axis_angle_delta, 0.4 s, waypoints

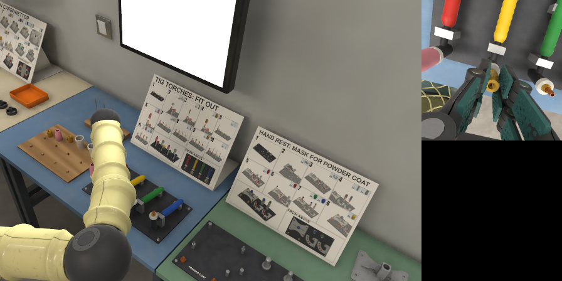R 564 -338 127, 0 0 -100, 0 -100 0, 14. Base. Camera 21 -1010 1026, 66 39 -64, 57 -81 10

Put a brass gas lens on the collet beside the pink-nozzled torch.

position: -0.1 0.0 -0.2; rotation: 0.56 -0.83 -0.01 0.1; gripper: 0.5
base: 0.0 0.0 0.0
